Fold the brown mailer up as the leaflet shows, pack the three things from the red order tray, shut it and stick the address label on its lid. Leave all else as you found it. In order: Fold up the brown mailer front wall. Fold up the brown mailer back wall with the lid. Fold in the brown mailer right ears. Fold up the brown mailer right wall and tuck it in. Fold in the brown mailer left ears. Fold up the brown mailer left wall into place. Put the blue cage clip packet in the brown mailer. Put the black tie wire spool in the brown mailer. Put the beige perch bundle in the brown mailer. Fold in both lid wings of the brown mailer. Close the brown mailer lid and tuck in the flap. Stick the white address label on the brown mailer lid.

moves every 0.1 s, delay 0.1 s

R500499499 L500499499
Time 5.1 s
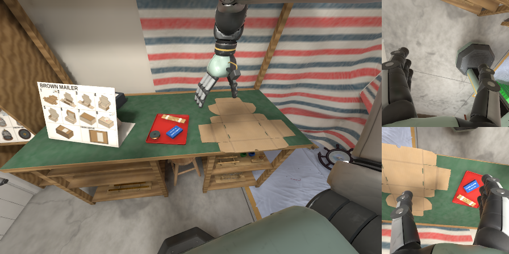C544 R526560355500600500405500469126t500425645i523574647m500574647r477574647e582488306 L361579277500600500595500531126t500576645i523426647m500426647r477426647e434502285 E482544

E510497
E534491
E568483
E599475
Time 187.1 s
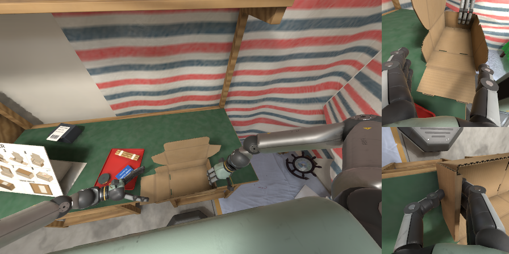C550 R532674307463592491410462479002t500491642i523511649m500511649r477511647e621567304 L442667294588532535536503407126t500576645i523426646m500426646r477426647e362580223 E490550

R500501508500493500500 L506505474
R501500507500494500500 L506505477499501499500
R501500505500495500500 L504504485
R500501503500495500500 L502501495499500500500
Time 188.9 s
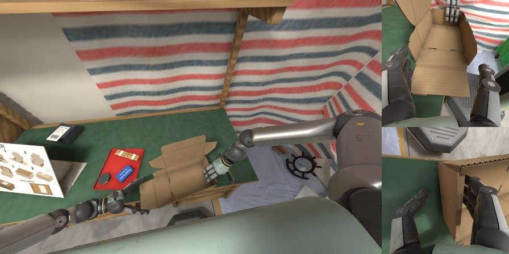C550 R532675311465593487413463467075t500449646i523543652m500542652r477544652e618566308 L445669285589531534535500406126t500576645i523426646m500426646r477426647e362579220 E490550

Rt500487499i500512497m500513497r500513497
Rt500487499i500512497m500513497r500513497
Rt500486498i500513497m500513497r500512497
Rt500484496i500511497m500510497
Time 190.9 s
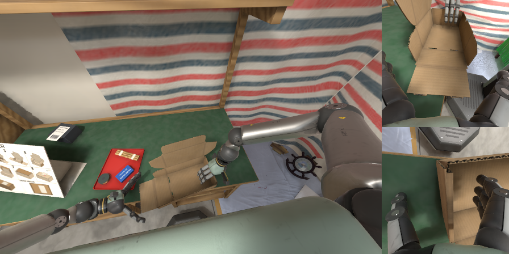C550 R529674312483598493408482467126t500412638i523564647m500564647r477564647e606567317 L445669285589531534535500406126t500602625i523398629m500400630r477399629e362579220 E490550

R491500501505501487500t500498499e453499525
R491501502505501486500
R493501501505500487500 L502500500
R495503501504500491500 L508503504500501500500
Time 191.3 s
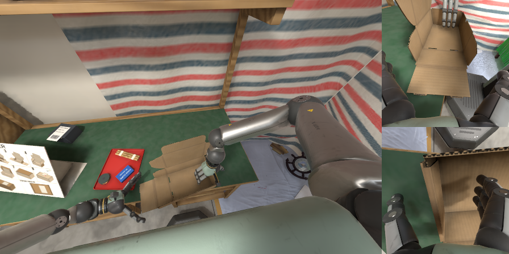C550 R525675312503600501406503467126t500410637i523564647m500564647r477564647e586567326 L445669285589531534535500406126t500602625i523398629m500400630r477399629e362580220 E490550

R498506501 L514505508
R500508500500500499500 L518506510500502500500e505513513
R501508500 L518505509
R500507499 L517505507
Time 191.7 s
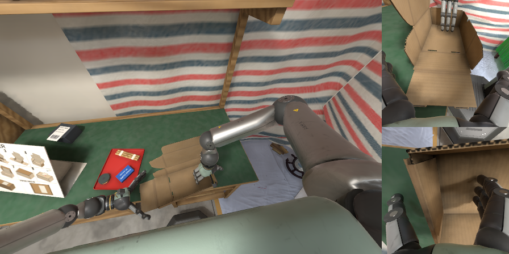C550 R524678313506600502406507467126t500410637i523564647m500564647r477564647e581570327 L451672289590531531533500406126t500602625i523398629m500400630r477399629e364585224 E490550

R500505499 L515505504
R500505499 L515503504
R500507499m500501500r500501499 L515503505
Rm500502500r500503499 L515502505
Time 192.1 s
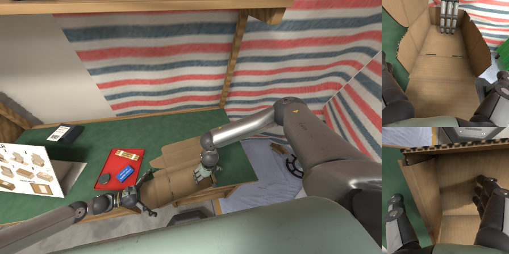C550 R524679313504600502406505467126t500410637i523563647m500563647r477563647e583570327 L458674292590531531533500406126t500602625i523398629m500400630r477399629e367589227 E490550

Rm500503500r500504499 L512502504
Ri500502499m500504499r500504499 L507500502
Rr500501500
L501499499
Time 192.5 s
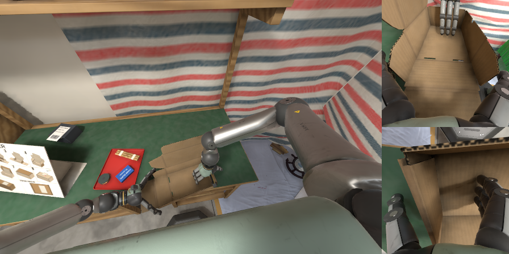C550 R524679313504600501406504467126t500410637i523564646m500564646r477566646e583570327 L461674293590531531533500406126t500602625i523398629m500400630r477399629e367591228 E490550

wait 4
L501500500
hold
hold
hold
L501499500t500496504i500504503m500504503r500504503
Lt500493507i500508505m500508505r500508505
L502498500t500490509i500511507m500511507r500511507
